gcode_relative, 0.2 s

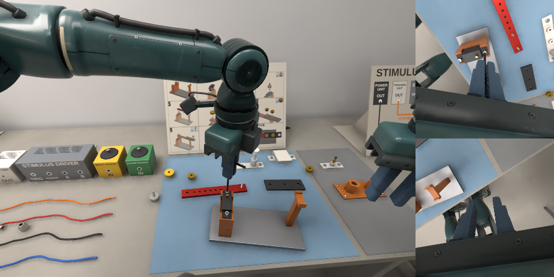R 278 -318 1040, -1 0 -100, -36 -93 1, 26. L 380 -80 1014, 0 0 -100, 75 -66 0, 3. Base. Head -6 37. Camera 116 -9 1301, 79 -8 -60, -10 -100 0

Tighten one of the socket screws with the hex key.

T2 G91 G1 X0.1 Y-0.1 Z-0.8 A0.0 B0.0 C0.3 S0.0
